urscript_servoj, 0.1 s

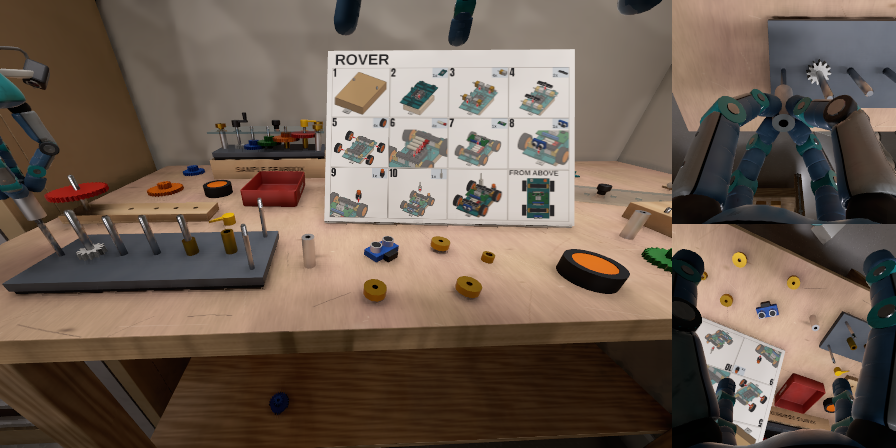R joints 93 17 -47 96 93 -115 8, 354 18 247, 0 0 -100, 0 100 0, 126, tips 0 -73 123, 72 0 123, 0 72 123, -72 0 123. L joints 26 120 -36 133 -75 63 9, 283 447 113, 2 0 -100, 92 -39 1, 10, tips 0 11 123, 12 0 123, 0 -12 123, -11 0 123. Torso joints 404. Base. Head 19 29. Camera 163 30 203, 83 29 -48, 33 -94 0
servoj([1.6223, 0.2948, -0.8276, 1.6722, 1.6301, -2.0106, 0.1373]) # right
rq_move(0) # right
set_thumb([0.000, -0.073, 0.123]) # right
set_index([0.072, 0.000, 0.123]) # right
set_middle([0.000, 0.072, 0.123]) # right
set_ring([-0.072, 0.000, 0.123]) # right
servoj([0.4501, 2.0878, -0.6307, 2.3238, -1.3154, 1.1010, 0.1592]) # left
rq_move(236) # left
set_thumb([0.000, 0.011, 0.123]) # left
set_index([0.012, 0.000, 0.123]) # left
set_middle([0.000, -0.012, 0.123]) # left
set_ring([-0.011, 0.000, 0.123]) # left
set_torso([0.404])
set_base([0.000, 0.000, 0.0000])
set_head([0.3395, 0.5037])

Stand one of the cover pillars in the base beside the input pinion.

servoj([0.4472, 2.0879, -0.6337, 2.3283, -1.3204, 1.0955, 0.1630]) # left
rq_move(255) # left
set_thumb([0.000, -0.001, 0.116]) # left
set_index([-0.004, 0.000, 0.114]) # left
set_middle([0.000, 0.004, 0.114]) # left
set_ring([0.004, 0.000, 0.114]) # left
